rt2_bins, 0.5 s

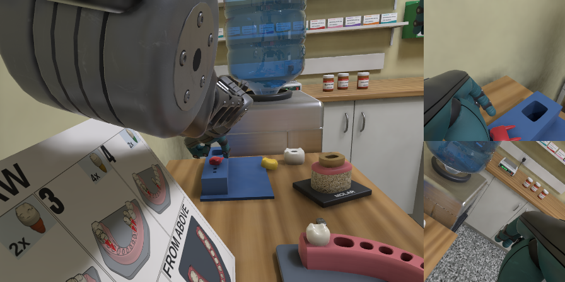R 590 -160 344, 0 0 -100, 100 0 0, 96, tips 15 -12 123, 21 106 124, 4 106 125, -13 107 122. L 656 296 87, 53 -23 -82, -40 -92 0, 32, tips 15 -14 124, 15 -79 126, 6 -44 74, -10 -40 66. Base. Camera -13 237 323, 95 9 -29, 7 -99 -8

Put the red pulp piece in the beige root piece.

0 128 128 128 128 128 128 0 128 128 128 128 128 128 128 128 128 128 128 128 131 127 112 128 128 128 169 128 128 128 128 128 128 128 128 128 128 128 128 128 128 128
